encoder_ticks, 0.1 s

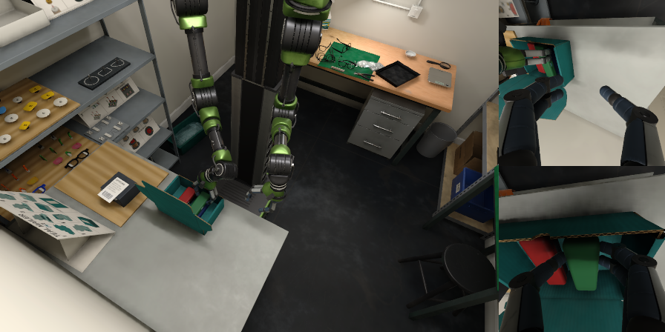R joints -47 18 61 -39 -105 -39, 466 43 874, 24 -8 -97, 2 100 -8, 44, tips 0 -30 145, 12 31 146, -12 30 146. L joints 20 -9 117 -6 -89 -110, 443 289 1002, 24 -47 -85, 14 88 -45, 54, tips 0 36 145, 12 -35 146, -12 -35 146. Torso joints 787. Base. Camera 957 467 1979, -55 -24 -80, -47 88 6
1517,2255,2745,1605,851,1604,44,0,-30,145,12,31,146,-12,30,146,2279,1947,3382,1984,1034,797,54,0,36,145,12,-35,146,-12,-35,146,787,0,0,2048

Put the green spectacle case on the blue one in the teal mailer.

1517,2267,2697,1610,878,1627,29,0,-5,137,12,9,139,-12,7,139,2279,1947,3382,1985,1035,797,55,0,36,145,12,-35,147,-12,-35,146,787,0,0,2048
